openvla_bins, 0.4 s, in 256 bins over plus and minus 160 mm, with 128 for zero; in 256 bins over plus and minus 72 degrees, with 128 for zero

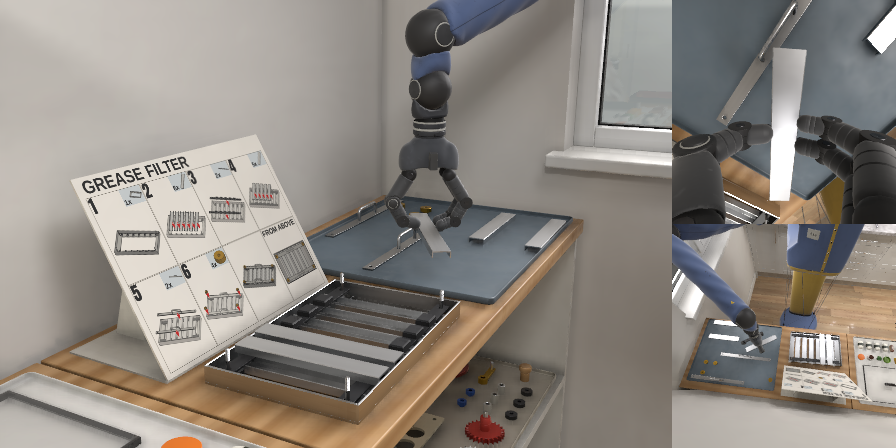R 174 6 1450, 1 96 28, 100 -3 7, 26, tips 0 -24 159, 15 24 160, -15 24 160. Base. Camera 488, -1 -96 -28

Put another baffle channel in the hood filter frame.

97 145 69 128 100 120 19 128 128 128 128 128 128 128 128 128 128 128 128
